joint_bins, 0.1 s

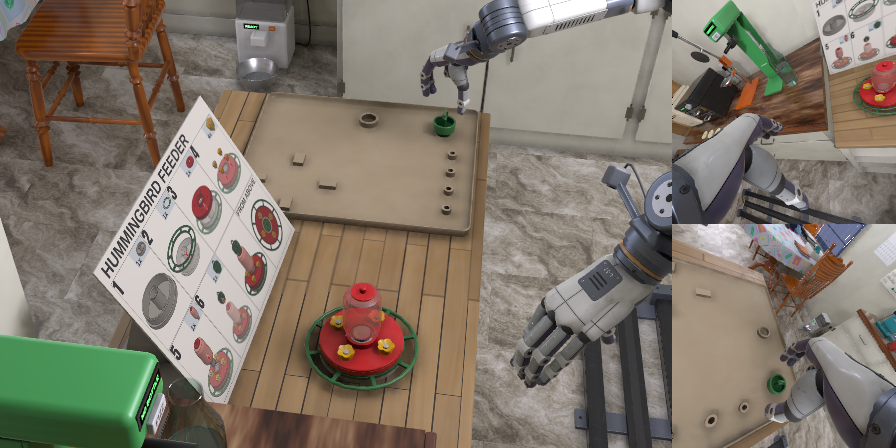R joints 95 124 -107 113 47 -65 73, 252 -684 120, 0 0 -100, 32 -95 0, 69, tips 15 5 125, 24 89 125, 6 89 125, -10 40 66, -22 39 60. L joints 105 31 -91 127 -113 91 -84, 457 47 273, 0 0 -100, -100 0 0, 96, tips 15 12 123, 21 -106 124, 4 -106 125, -13 -107 122, -28 -104 102. Torso joints 738. Base. Camera 958 630 1099, -26 -70 -66, -94 35 0

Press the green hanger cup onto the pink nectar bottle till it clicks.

127 130 125 121 130 136 122 182 128 128 128 128 128 128 128 128 128 128 128 128 128 128 128 128 128 128 128 128 128 128 255 128 128 128 128 128 128 128 128 128 128 128 128 128 128 128 128 128 128 128
